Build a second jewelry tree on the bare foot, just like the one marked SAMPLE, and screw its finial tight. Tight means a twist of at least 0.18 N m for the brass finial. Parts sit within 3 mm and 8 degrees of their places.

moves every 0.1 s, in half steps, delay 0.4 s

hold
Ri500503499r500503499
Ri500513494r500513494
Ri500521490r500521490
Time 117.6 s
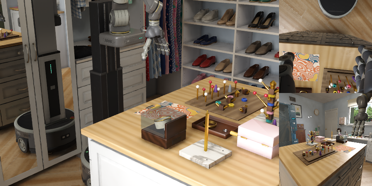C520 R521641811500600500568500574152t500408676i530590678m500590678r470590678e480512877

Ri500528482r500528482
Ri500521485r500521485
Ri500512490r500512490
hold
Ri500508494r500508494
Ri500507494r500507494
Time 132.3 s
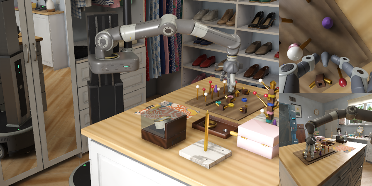C520 R636694804500600500503500600024t500475676i530624657m500522678r470624657e541596800

Rt500501499i500499501m500496498r500499501
Rt500504498i500495504m500491496r500495504
Rt500505498i500493506m500489496r500493506
R500498500t500506498i500493506r500493506
R500488500i500492506r500492506
R500476500t500506498i500492506r500492506
R500466500i500492506r500492506
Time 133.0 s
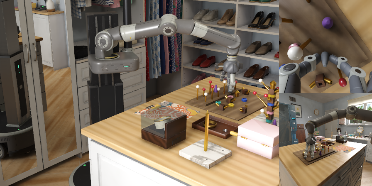C520 R636694804500600500503500600018t500477675i530622659m500518678r470622659e541596800

R498466500i500492505r500492505
R498478500i500492505r500492505
hold
Ri500493504r500493504
R500500500
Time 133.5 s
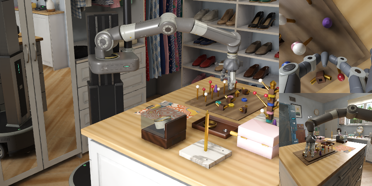C520 R636688804500600500503500600017t500477675i530611668m500518678r470611668e541593800

R498496502
R494488508i500497501r500497501
R488478520
R478466538i500497501r500497501
R468456556i500496501r500496501
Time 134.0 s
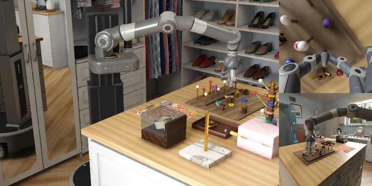C520 R636686804500600500503500600017t500477675i530601674m500518678r470601674e540592800

R458452568e474438506
R454450574
R454450576
R454450578
R453452580
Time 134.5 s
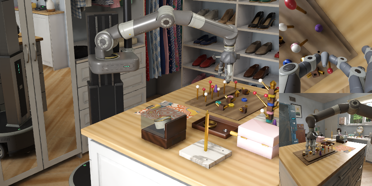C520 R630678814501600500503500600017t500477675i530596676m500518678r470596676e535579801

R454452578
R454452578
R454452578
R454452578
R454454576
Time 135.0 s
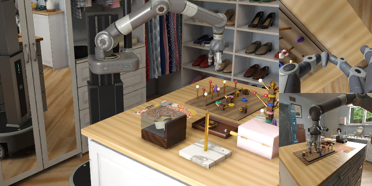C520 R617665835501600499503501600017t500477675i530594676m500518678r470594676e527563807

R458458570
R466466558
R478476540
R486486524
R492492510
